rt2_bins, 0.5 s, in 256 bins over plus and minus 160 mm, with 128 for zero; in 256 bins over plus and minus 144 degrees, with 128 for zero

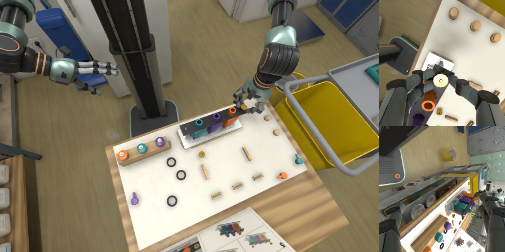R 188 -76 196, -3 76 -65, 1 65 76, 126, tips 0 -75 146, 12 74 147, -12 74 147. L 324 409 143, 0 0 -100, 81 58 0, 24, tips 0 21 145, 12 -21 147, -12 -20 146. Base. Camera 590 126 692, -37 11 -92, 17 98 5

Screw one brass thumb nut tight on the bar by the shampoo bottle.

0 128 128 128 128 128 128 0 128 128 128 128 128 128 128 128 128 128 128 128 128 128 135 200 128 129 128 128 128 128 128 126 129 128 128 128
